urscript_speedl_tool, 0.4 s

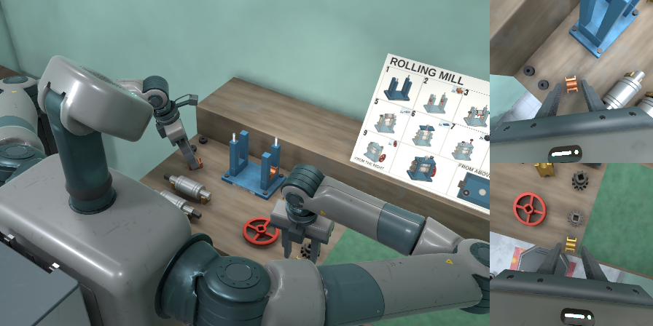R 140 930 787, 7 98 16, 91 0 -41, 51. L -146 976 1197, 32 94 9, 30 -1 -95, 51. Base. Camera 1008, 1 64 77, 100 -1 0

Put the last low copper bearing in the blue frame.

speedl(in_tool([0.000, 0.000, 0.000, 0.00, 0.00, 0.00]), a=5) # right
rq_move(154) # right
speedl(in_tool([0.000, -0.001, 0.022, 0.00, 0.00, 0.00]), a=5) # left
rq_move(153) # left
set_base([0.000, 0.000, 0.000])
